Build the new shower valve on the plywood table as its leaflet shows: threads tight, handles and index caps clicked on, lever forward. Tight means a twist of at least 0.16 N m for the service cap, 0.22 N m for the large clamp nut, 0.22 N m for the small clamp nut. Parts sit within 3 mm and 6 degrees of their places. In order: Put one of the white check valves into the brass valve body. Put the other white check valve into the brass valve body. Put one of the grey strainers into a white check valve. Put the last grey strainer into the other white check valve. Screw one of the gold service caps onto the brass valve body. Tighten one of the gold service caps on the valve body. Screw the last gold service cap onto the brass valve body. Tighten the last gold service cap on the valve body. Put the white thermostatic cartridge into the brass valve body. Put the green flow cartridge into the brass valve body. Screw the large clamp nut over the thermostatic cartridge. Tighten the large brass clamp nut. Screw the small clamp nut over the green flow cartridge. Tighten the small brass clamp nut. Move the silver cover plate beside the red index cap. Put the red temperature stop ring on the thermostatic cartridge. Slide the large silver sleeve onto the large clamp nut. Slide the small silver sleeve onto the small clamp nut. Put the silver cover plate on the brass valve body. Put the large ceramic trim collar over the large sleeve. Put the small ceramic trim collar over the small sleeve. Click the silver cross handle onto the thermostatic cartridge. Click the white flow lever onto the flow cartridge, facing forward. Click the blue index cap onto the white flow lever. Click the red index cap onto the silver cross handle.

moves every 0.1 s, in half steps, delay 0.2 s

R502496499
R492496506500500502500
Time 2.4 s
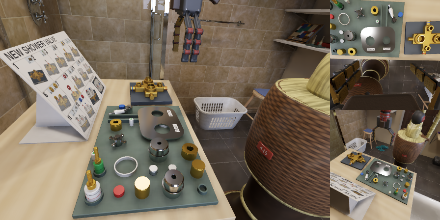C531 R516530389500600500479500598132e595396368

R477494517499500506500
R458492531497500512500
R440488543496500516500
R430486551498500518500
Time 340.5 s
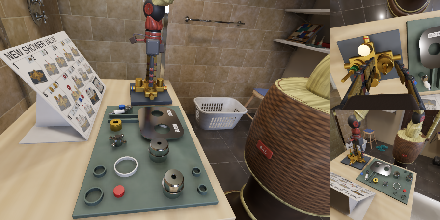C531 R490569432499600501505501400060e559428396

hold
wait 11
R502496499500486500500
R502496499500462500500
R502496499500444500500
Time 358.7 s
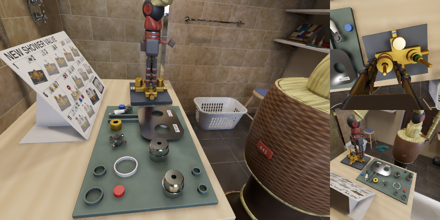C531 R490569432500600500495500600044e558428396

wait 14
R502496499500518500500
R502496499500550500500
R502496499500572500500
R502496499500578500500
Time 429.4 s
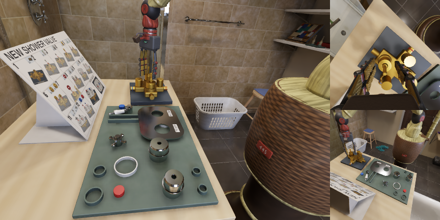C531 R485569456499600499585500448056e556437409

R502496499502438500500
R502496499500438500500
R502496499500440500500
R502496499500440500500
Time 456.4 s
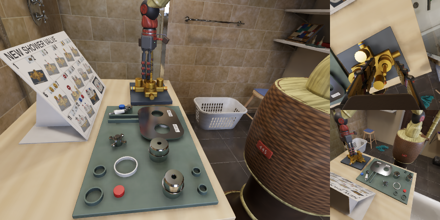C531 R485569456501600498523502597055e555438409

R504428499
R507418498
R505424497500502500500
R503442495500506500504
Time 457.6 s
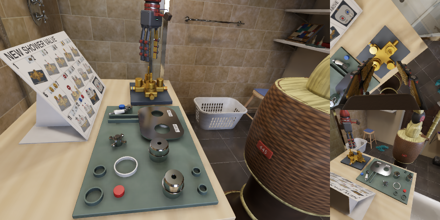C531 R488545446500600499559501581070e564421399

R509498469500536500500
R509496469500536500504
R508494469500536500500
R508496469500536500504
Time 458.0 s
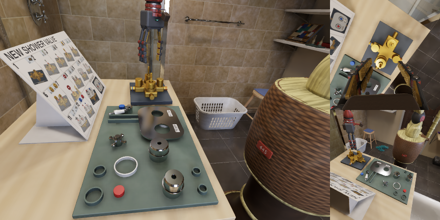C531 R489545440499600499579501562077e566419396

R509496469500536500500
R510496467500536500504
R508494467500536500500
R510496465500536500504
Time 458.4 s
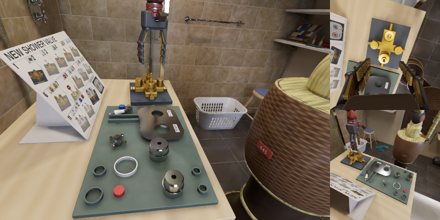C531 R490545434499600499591501541082e567417393

R508498465500536500500
R509498463500536500505
R511502464500536500500
R508502467500536500506
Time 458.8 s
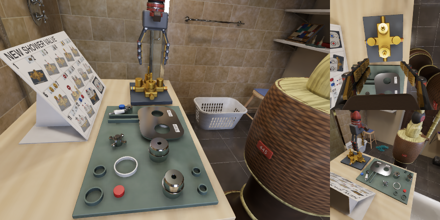C531 R492545426499600500599501511091e569414388

R510504467498536500500
R510504465498536500507
R511506464500536500500
R509506461500536500507
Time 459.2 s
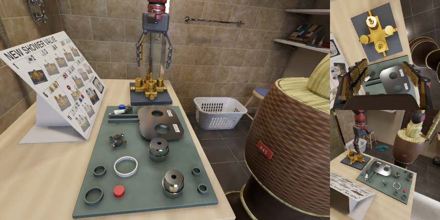C531 R493547420499600500599500487098e569413386

R510508459500536500500
R510508459498536500506
R512508460498536500500
R509506461500536502507
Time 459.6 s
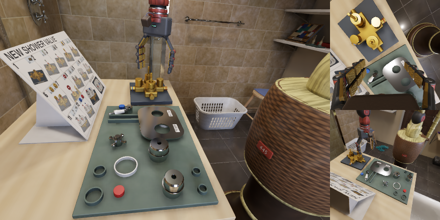C531 R495550411500600500590500457110e570412382

R512508460500536502500
R512508458500536500507
R512508460500534500500
R510508459500534500506
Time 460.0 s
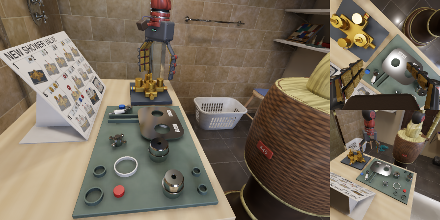C531 R496552403499600500577501436118e571412379

R509508461498536500500
R510508459498536500507
R512514460500536500500
R512522460500536500500
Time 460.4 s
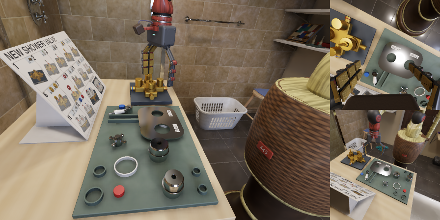C531 R498554394500600500554500416128e571411374

R508534465500536502500
R504548474500534502500
R504564484498528500500
R504574493498520500500
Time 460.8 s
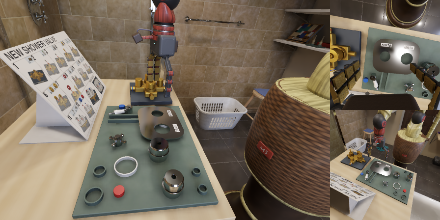C531 R500560387499600500533501405131e569413372

R503564497
R502546499
R504522499
hold
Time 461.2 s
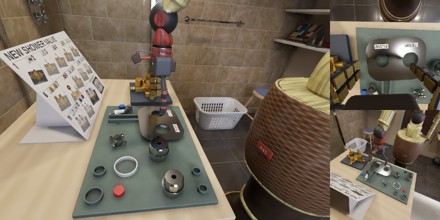C531 R500575386500600500521499402131e561421373

hold
hold
hold
hold
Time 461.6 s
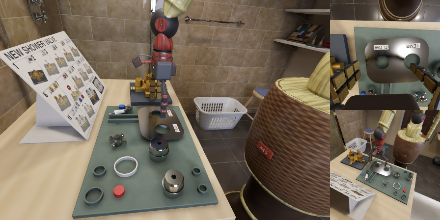C531 R500577386500600500521500402131e560422373

hold
R502498499
R502502499501502502500
R502504499
R502506499
R500508498500500502500
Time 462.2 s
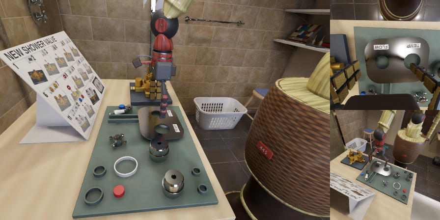C531 R500578386499600500520500402131e560423373

R502510499501500504500
R502508500
R502506499
R500506498
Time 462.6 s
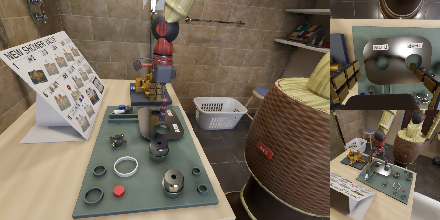C531 R500581386497600500520501402131e559424373

R500508498
R500508500500500502500
R502508500
R502506500
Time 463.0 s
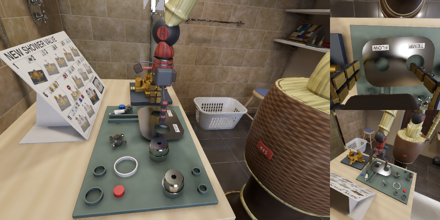C531 R500583386497600501520501402131e558425373

R502506499
R502506499
R502504499
hold
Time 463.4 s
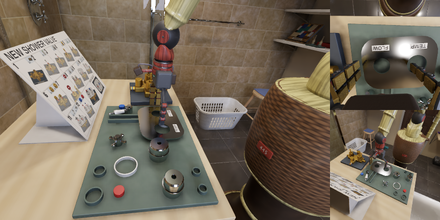C531 R500585386496600500520501402131e557427374

hold
hold
R502498499
R502500499
hold
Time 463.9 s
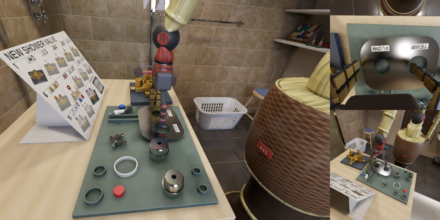C531 R500586386496600500520501402131e557427374

hold
hold
R502496499502500500481
hold
hold
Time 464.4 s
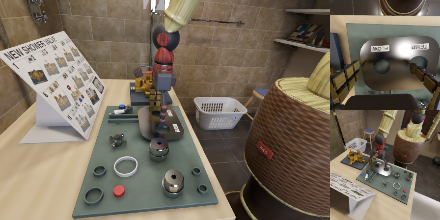C531 R500586386496600500520501402131e556428374

hold
hold
hold
hold
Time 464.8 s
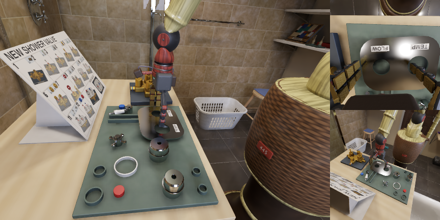C531 R500586386496600501520502402128e556428374

hold
hold
R502498500500500500492
hold
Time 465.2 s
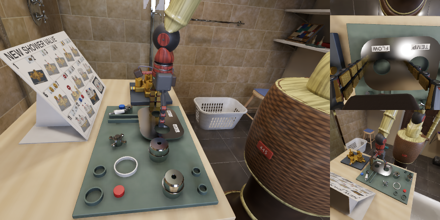C531 R500586386496600501520502402120e556428374

hold
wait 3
R502490499
R502482499
R500468498
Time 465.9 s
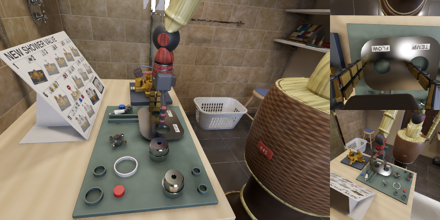C531 R500586386496600501521502402120e556428374

R502460499499500498500
R502456499
R502458499501500496500
R500458498501498496500
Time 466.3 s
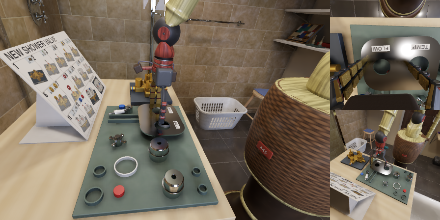C531 R500581386497600501520502402120e559424373

R500460500
R500466500500500498500
R502474499
R502484499
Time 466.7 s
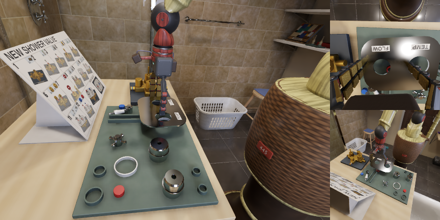C531 R500573386499600501521502402120e562420372

hold
R502496499498500500500
hold
hold
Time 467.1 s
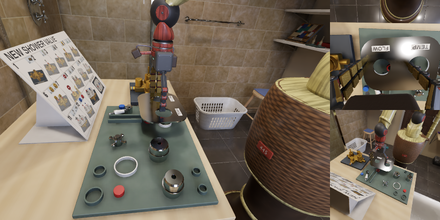C531 R500570386499600502521502402120e564418372

R502496500
hold
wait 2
R495496486500494500500
R488496474500486500500
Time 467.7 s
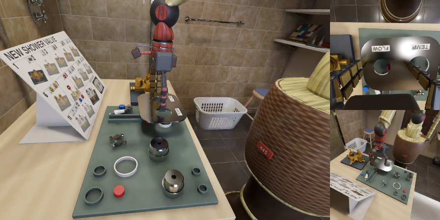C531 R500570386500600501521501402120e564418372

R481496460500476500500
R477496451500472500500
R474496446500470500500
R471496448498470500500
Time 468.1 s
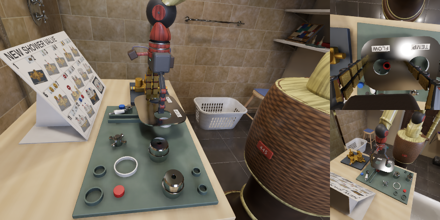C531 R496570380500600502534502406120e561419368

R471496448498470501500
R473496448498470501500
R473494448500468502500
R473494448500468500500
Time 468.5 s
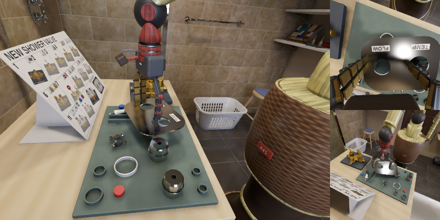C531 R490570370500600502552501414120e559421364

R471496448498470500500
R469496449498470500500
R471496450498470501500
R471496450500470502500
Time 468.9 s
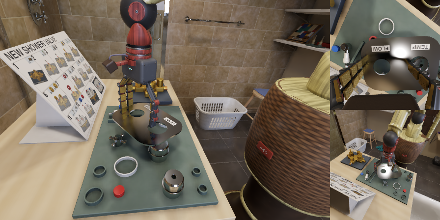C531 R483570357499600501573501431120e554424356

R471494450500468502500
R473496448498468500500
R471496448498470500500
R473496448500470500500
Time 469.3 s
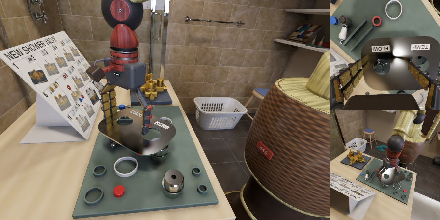C531 R476570346499600501587502451120e551427351

R473494450500470502500
R473496450498470501500
R473496450498468500500
R473496448500468500500
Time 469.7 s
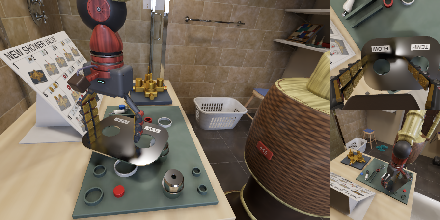C531 R470570334498600501596502472120e548430345

R471496448500470502500
R473498448498470501500
R476506453498472500500
R480516456500474500500
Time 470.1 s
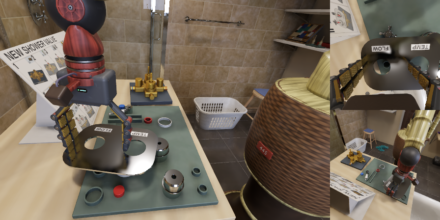C531 R464570323498600501600502495120e545435339

R484530463500476502500
R487540468498480501500
R494538476498486500500
R496526485500490500500
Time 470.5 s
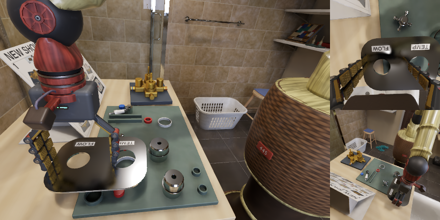C531 R459576313498600500599502515120e540442334

R500510492500494502500
R502500499
R501494502
hold
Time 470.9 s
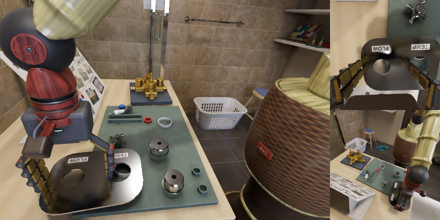C531 R458582310498600500598502522120e539446333

hold
hold
hold
hold
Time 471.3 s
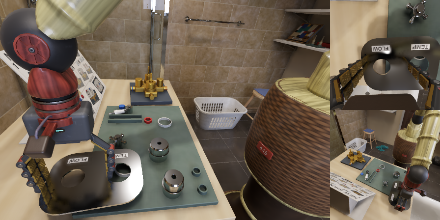C531 R458582310498600500598502522120e539446333

hold
R501496502500500498500
R501496504
hold
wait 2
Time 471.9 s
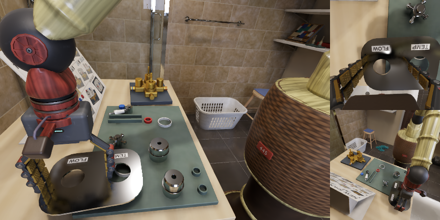C531 R458582310499600500598501522120e539446333

hold
R501498502
R501500502
R501502502
R501502502
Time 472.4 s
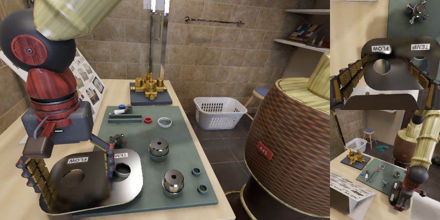C531 R458582310499600500598501522120e538446333

R504504501
R504502501
R503502503
R501502502
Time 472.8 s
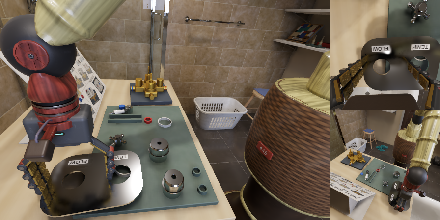C531 R458584310499600500598501522120e538447333

R501502502
R501502502
R501502502
R501502502
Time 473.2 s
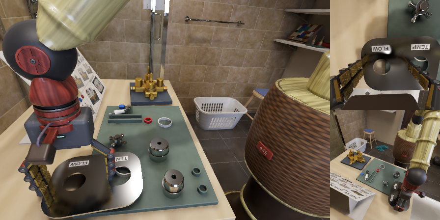C531 R458585310499600500598501522120e538448332

R501500502
R501500502
R501500502
R501496502
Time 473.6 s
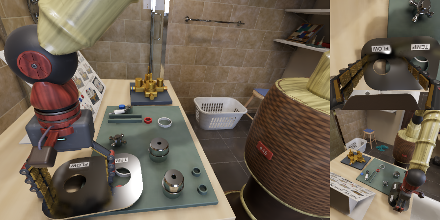C531 R458586310499600500598501522120e537449332

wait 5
R501496502500500500514
hold
hold
hold
hold
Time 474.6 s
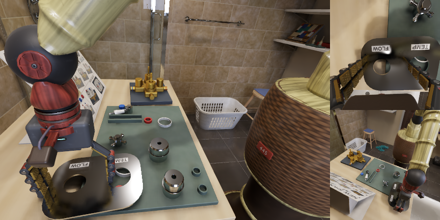C531 R458586310499600500598501522120e537449332

hold
hold
hold
R501478502
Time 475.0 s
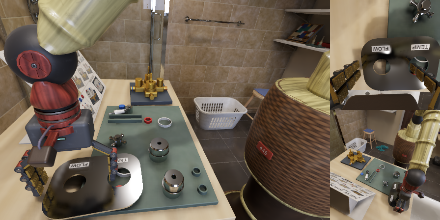C531 R458586310499600500598501522132e537449332

R501456502
R503432505500500502500
R510422511
R511424515500496500500
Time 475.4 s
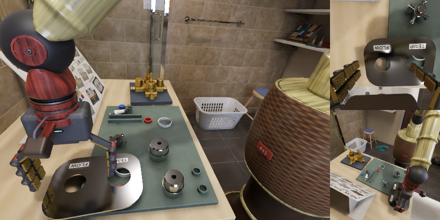C531 R458581310498600500598501522132e538446333

R513440522500490498489
R516462535500480498500
R520476546500470498481
R524486553500466498500
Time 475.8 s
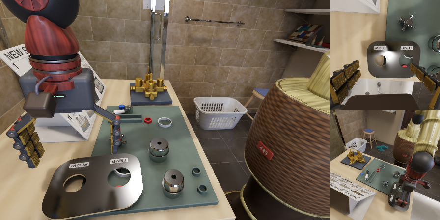C531 R461566315498600500596502530132e545434337

R526490554500464500473
R526494554500464500500
R526496554502466499472
R526496556502466499500
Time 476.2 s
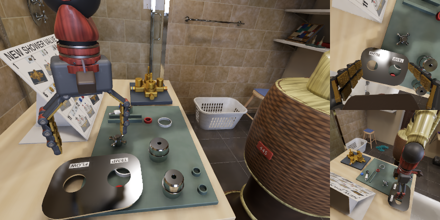C531 R465564325498600499586502551120e547430341

R524496553500466500481
R524494553500466500500
R527494552502464499491
R526496554502464499500
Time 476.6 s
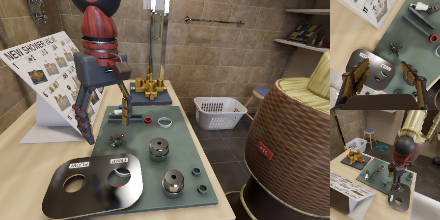C531 R470564336498600499570502572088e550427347

R527496552500466500487
R526496554500466500500
R524494553502464500487
R524494553502464499500
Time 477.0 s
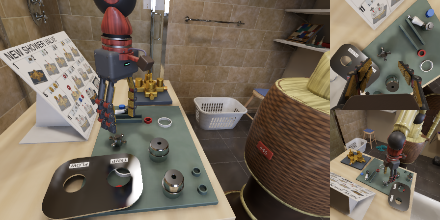C531 R476564349499600499545501589071e554423354

R525494551500466498486
R525494551500466498500
R527494552502466500487
R527494552502464500500
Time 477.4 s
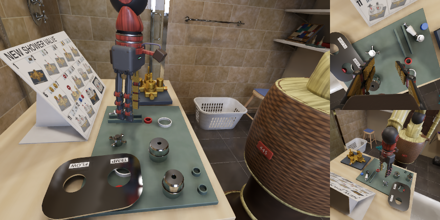C531 R480563359499600499523501597056e556421358

R527496552502464500489
R527504552502468499500
R529514552500474498500
R529534548500484500500
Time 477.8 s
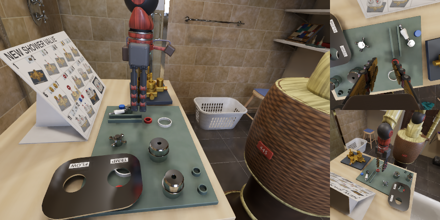C531 R485563370499600500497500600040e559419363

R527550540
R519552523
R508542508
R502522499
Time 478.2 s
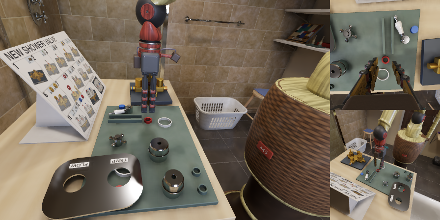C531 R491573380499600499487501599040e558423370

hold
hold
hold
hold
